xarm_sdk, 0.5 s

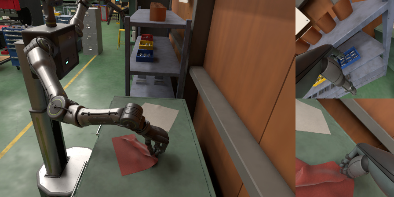R 728 -635 1098, 0 0 -100, 93 37 0, 0, tips 18 42 149, 29 60 150, 7 60 149, -12 50 67, -26 49 61. L 399 408 1498, 0 0 -100, -100 0 0, 114, tips 18 13 147, 25 -124 148, 5 -125 149, -15 -125 145, -33 -123 122. Camera 681 -1287 1707, 0 88 -47, 100 2 5
right.set_servo_cartesian([727.7, -635.1, 1098.5, 180.0, 0.3, 111.6])
right.set_gripper_position(0)
right.move_thumb(18.2, 42.4, 149.1)
right.move_index(28.9, 60.0, 149.7)
right.move_middle(7.3, 60.3, 149.2)
right.move_ring(-12.0, 49.5, 67.3)
right.move_little(-25.8, 49.0, 61.1)
left.set_servo_cartesian([399.1, 408.1, 1497.6, 179.9, 0.0, -90.1])
left.set_gripper_position(850)
left.move_thumb(17.9, 12.6, 147.0)
left.move_index(25.1, -124.1, 148.4)
left.move_middle(4.8, -124.5, 149.1)
left.move_ring(-14.9, -125.2, 144.7)
left.move_little(-33.4, -123.0, 122.4)

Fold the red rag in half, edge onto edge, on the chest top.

right.set_servo_cartesian([715.8, -638.2, 1120.1, 176.2, -0.1, 111.6])
right.move_thumb(20.2, 72.4, 138.1)
right.move_index(24.9, 47.0, 144.7)
right.move_middle(6.3, 48.3, 143.2)
right.move_ring(-12.1, 50.5, 66.7)
right.move_little(-25.1, 49.6, 61.5)
left.set_servo_cartesian([401.2, 406.3, 1497.6, 180.0, 0.0, -90.1])
